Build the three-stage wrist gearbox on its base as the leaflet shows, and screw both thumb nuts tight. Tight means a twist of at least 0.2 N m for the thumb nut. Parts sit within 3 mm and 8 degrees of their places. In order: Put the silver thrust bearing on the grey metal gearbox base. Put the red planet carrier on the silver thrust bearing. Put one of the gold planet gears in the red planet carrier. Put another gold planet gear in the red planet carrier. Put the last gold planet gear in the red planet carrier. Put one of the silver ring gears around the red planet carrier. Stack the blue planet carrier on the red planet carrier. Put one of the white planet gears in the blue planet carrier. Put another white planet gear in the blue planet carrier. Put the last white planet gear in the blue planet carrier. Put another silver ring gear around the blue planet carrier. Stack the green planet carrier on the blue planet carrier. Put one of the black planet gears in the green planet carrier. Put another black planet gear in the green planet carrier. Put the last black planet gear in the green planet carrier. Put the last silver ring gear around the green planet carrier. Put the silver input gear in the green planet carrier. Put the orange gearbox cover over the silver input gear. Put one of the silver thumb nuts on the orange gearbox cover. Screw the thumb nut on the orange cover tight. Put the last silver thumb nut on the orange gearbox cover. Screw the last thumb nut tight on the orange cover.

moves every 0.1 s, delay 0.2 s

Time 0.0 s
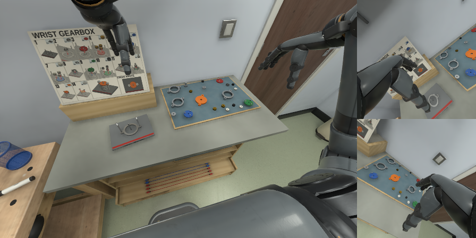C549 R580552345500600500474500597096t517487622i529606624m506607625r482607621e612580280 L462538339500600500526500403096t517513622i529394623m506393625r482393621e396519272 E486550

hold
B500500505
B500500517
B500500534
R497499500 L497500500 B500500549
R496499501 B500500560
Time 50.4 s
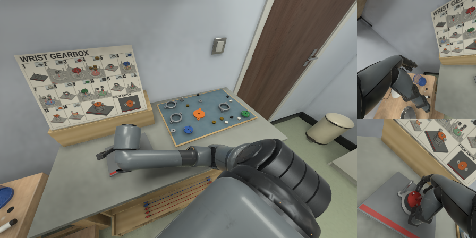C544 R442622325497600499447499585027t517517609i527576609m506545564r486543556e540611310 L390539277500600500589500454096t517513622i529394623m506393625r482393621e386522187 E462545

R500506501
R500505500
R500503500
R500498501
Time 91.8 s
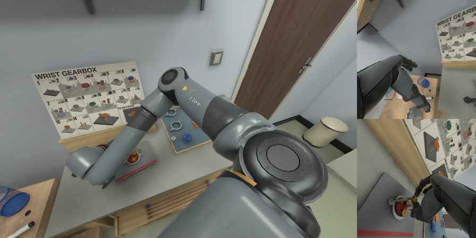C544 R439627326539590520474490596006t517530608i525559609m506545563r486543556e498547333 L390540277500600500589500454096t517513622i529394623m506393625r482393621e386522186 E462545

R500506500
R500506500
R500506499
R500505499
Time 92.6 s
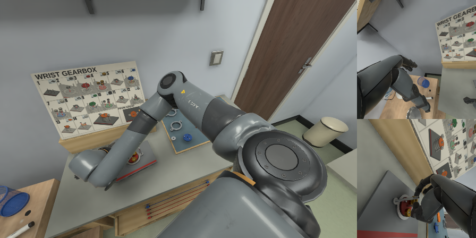C544 R438632326539590520474490596006t517530608i525559609m506545563r486543556e497550332 L390540277500600500589500454096t517513622i529394623m506393625r482393621e386522186 E462545

R501505500
R500505500
R500505500
R500505500
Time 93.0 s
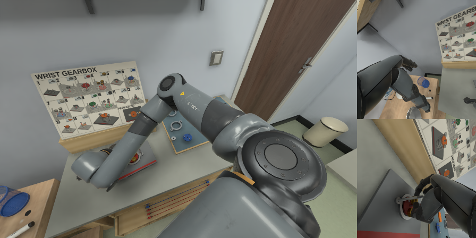C544 R439634326539590520474489596006t517530608i525559609m506545563r486543556e497552332 L390540277500600500589500454096t517513622i529394623m506393625r482393621e386522186 E462545

R500505500
R500505500
R500504500
R500500500i500495497m500500501
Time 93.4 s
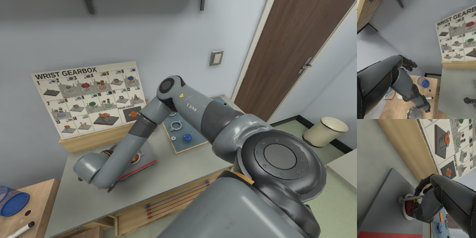C544 R439637326539590520474490596006t517530608i525559609m506545563r486543556e497553331 L390540277500600500589500454096t517513622i529394623m506393625r482393621e386522186 E462545

R501499500t502506498
hold
hold
hold
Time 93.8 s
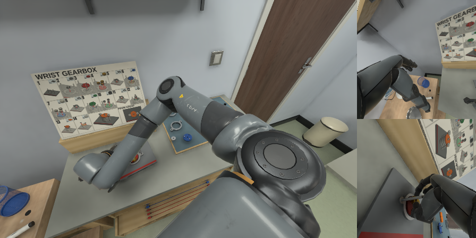C544 R438637326539590520474489596006t517530608i525559609m506545563r486543556e497553332 L390540278500600500589500454096t517513622i529394623m506393625r482393621e386522187 E462545

hold
Rt502505498i500496498
R500501500
R500502500
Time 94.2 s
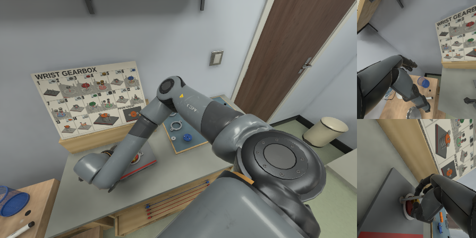C544 R439637326539590520474489596006t517530608i525559609m506545564r486543556e497553331 L390540277500600500589500454096t517513622i529394623m506393625r482393621e386522186 E462545

R500503499
Rt502506498i500495497
R500500500t502507497i500493496
Rt502508497
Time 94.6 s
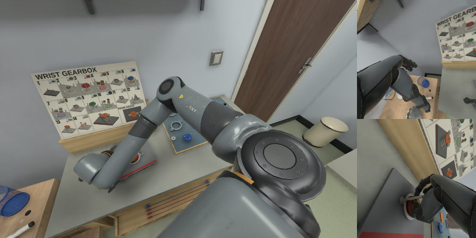C544 R438637326538590520474489596006t517530608i525559609m506545564r486543556e496554331 L390540278500600500589500454096t517513622i529394623m506393625r482393621e386522187 E462545

hold
hold
hold
hold
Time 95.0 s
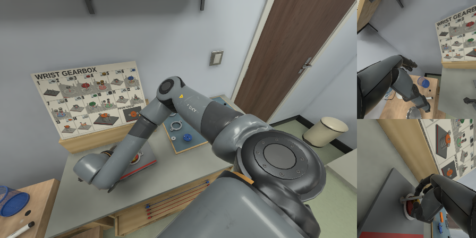C544 R438637326539590520474490596005t517530608i525559609m506545564r486543556e496554331 L390540277500600500589500454096t517513622i529394623m506393625r482393621e386522186 E462545

Rt502507497m500500499
R501501500t502504498i500496497
R501502500
R501503500i500495498
Rt501506498m500500501
R501504500t501507498i499493498
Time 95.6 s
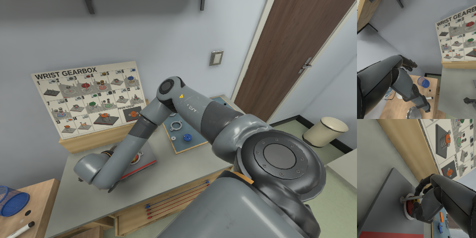C544 R438637326539590520474489596006t517530607i525559608m506545563r486543556e497554331 L390540278500600500589500454096t517513622i529394623m506393625r482393621e386522187 E462545

R501505501t502508497i500492496
R500500500t502509497i499491495
R501500500
hold
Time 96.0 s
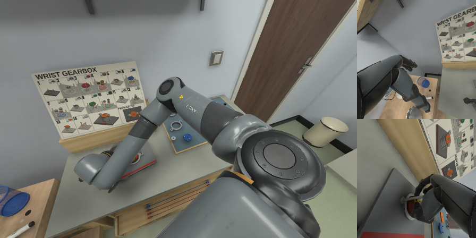C544 R438638326538590520474489596005t516530607i525559609m506545564r486543556e496554331 L390540278500600500589500454096t517513622i529394623m506393625r482393621e386522187 E462545

Rt503510496
R500499500
hold
Rt502509497m500500499
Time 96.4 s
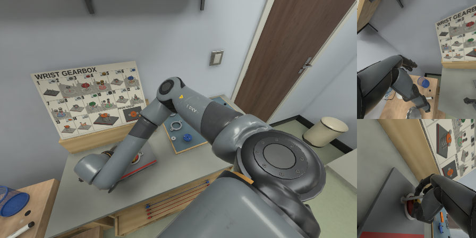C545 R438638326539590520474490596005t516530607i525559609m506545564r486543556e497554331 L390540277500600500589500454096t517513622i529394623m506393625r482393621e386522186 E462545

R501500501t502505499i500496498
R502501503
R502501502t502505498
R502501499
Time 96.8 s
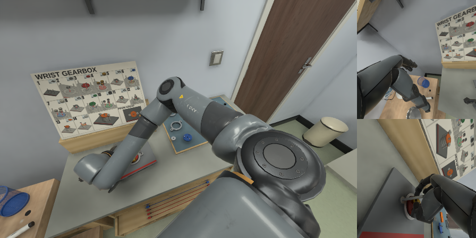C544 R439638326539590520474489596005t516530608i525559609m506545563r486543556e497554331 L390540277500600500589500454096t517513622i529394623m506393625r482393621e386522186 E462545

Rm500500501
R501501498
R500501498
R499500499
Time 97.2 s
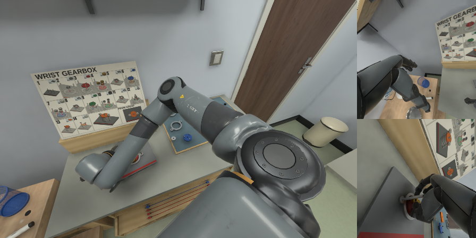C544 R439638326539590520474489596005t517530608i525559609m506545563r486543556e497554332 L390540277500600500589500454096t517513622i529394623m506393625r482393621e386522186 E462545

R499500501
R499500502
R499501502
R500501502
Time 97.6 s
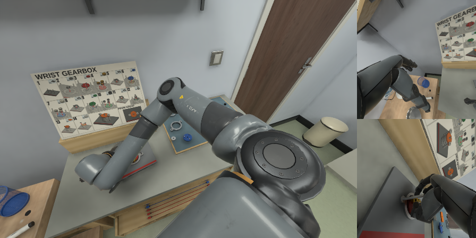C544 R439638326539590520474489596005t517530608i525559609m506545564r486543556e497554331 L390540277500600500589500454096t517513622i529394623m506393625r482393621e386522186 E462545

R501501501
R502501501
hold
hold
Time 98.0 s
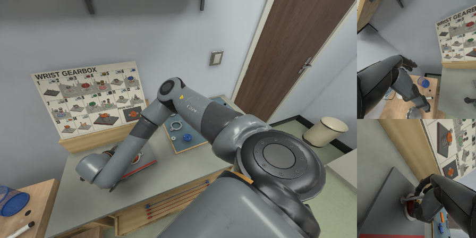C544 R439639327539590520474489596005t517530608i525559609m506545564r486543556e497554332 L390540278500600500589500454096t517513622i529394623m506393625r482393621e386522187 E462545

R501500500
R501501500
hold
hold
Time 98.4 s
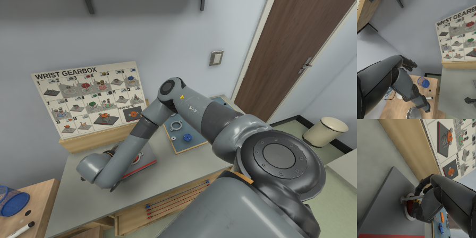C544 R439639327539590520474489596005t517530608i525559609m506545564r486543556e497554332 L390540277500600500589500454096t517513622i529394623m506393625r482393621e386522186 E462545

Rt501506497i499494497
R501501499500496500500t501507497i499493497
R501501498500491500500t501508496i499492496
R501501497500489500500t502509496i499491495
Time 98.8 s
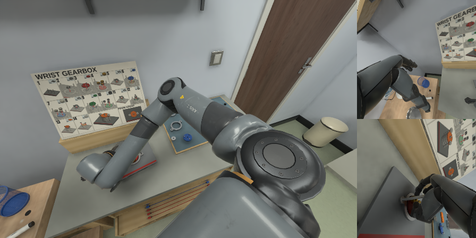C544 R439639327539590520474489596005t517530608i525559609m506545564r486543556e497554332 L390540277500600500589500454096t517513622i529394623m506393625r482393621e386522186 E462545

R502500496500489500500t502510496i499490495
R502500497500489500500
R502500497500489500500
R503500497500488500500
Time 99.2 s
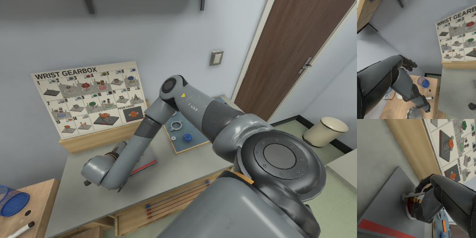C544 R439639326535590526460489591005t517530607i525559609m506545564r486543556e499553333 L390540277500600500589500454096t517513622i529394623m506393625r482393621e386522186 E462545

R503500498500488500500
R503500498500489500500e505490503
R503500498500489500500
R504500498500489500500
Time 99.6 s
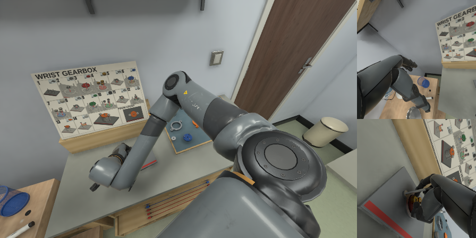C544 R440639325531590532445490583005t517530608i525559609m506545564r486543556e502551335 L390540278500600500589500454096t517513622i529394623m506393625r482393621e386522187 E462545

R504500499500489500500
R503500500500492500500
hold
R501500501500499500500
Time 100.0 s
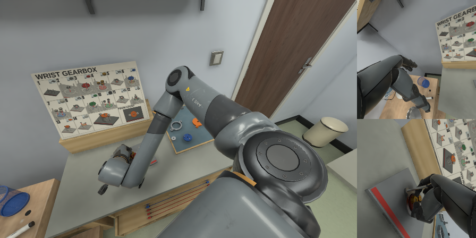C544 R441639324525590536432490572005t517530608i525559609m506545564r486543556e504547336 L390540278500600500589500454096t517513622i529394623m506393625r482393621e386522187 E462545

hold
Rt502509496i499491495
Rt501504499i500496498
Rt500499500i500501500
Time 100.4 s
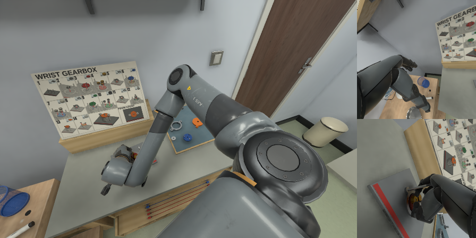C544 R441639323524590537429490570005t517530608i525559609m506545564r486543556e505547336 L390540277500600500589500454096t517513622i529394623m506393625r482393621e386522187 E462545

hold
Rt500498500i500502500
Rt500497500i500503500
Rt500495500i500504500
